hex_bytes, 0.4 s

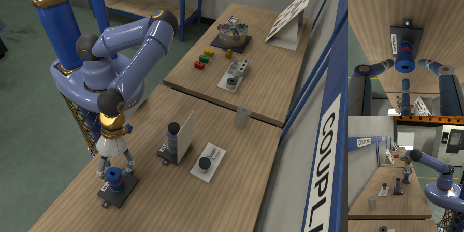R -208 660 339, -14 94 -31, 60 -17 -78, 56, tips 0 -38 146, 32 19 146, -29 16 147. Base. Camera 783, -1 75 66, 100 1 0

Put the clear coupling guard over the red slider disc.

AA78134987228415D75A080076B80187684180177B853801800800800
